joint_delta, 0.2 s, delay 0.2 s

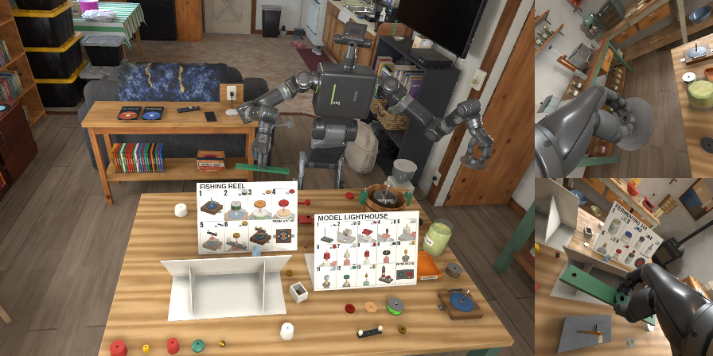R joints 37 57 -20 102 46 -82 32, 503 -392 291, 5 -2 -100, 98 -20 5, 20, tips 15 27 124, 24 61 126, 6 63 125, -10 43 56, -22 42 51. L joints 47 48 -3 96 26 -105 29, 491 521 368, 5 3 -100, -81 -58 -6, 19, tips 15 -30 124, 24 -64 125, 6 -63 126, -10 -43 56, -22 -41 51. Torso joints 380. Base. Camera 1809 -423 1161, -81 3 -58, 0 100 6

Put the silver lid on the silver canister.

R504497497501498495501486t502517495i499492497m499492497r500499500l500500500 L502500499494500503497485t501482494i498510497m501509496r500500500l500500500 B467570534
